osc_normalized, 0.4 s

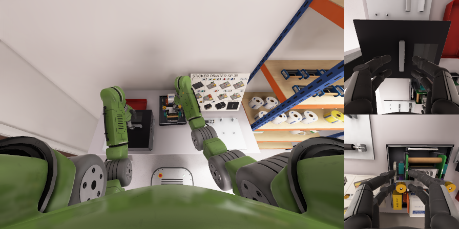R 557 -58 112, 0 0 -100, -9 100 0, 28, tips 18 -21 147, 18 23 146, -18 22 147, -18 -23 147. L 413 254 182, 0 0 -100, 100 0 0, 46, tips 18 31 147, 18 -31 146, -18 -31 147, -18 31 146. Base. Head 0 60. Camera 100 1 821, 50 0 -87, 0 -100 0

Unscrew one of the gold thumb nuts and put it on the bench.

[0.005, -0.002, -0.012, 0.000, 0.000, 0.000, 0.83, 0.000, 0.051, 0.000, 0.000, -0.046, 0.000, 0.000, -0.039, 0.000, 0.000, 0.005, -0.004, 0.000, 0.000, 0.000, 0.000, 0.000, 0.000, 0.26, 0.000, 0.000, 0.000, 0.000, 0.000, 0.000, 0.000, 0.000, 0.000, 0.000, 0.000, 0.000, 0.000, 0.000, 0.000, 0.000, 0.000]
